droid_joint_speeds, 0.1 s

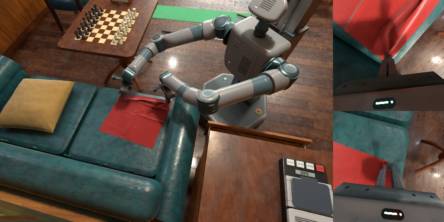R joints 68 36 -65 73 -134 89 73, 795 -388 490, 30 -28 -91, -66 -75 1, 17. L joints 93 -8 -110 81 95 -70 88, 541 -166 468, 1 0 -100, 0 -100 0, 2. Torso joints 318. Camera 885 471 1604, -22 -44 -87, -85 52 -5

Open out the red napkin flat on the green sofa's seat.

[0.00, 0.15, 0.01, 0.09, 0.25, -0.19, -0.71, 0.81, 0.00, 0.00, 0.00, 0.00, 0.00, 0.00, 0.00, 1.00, 0.000]
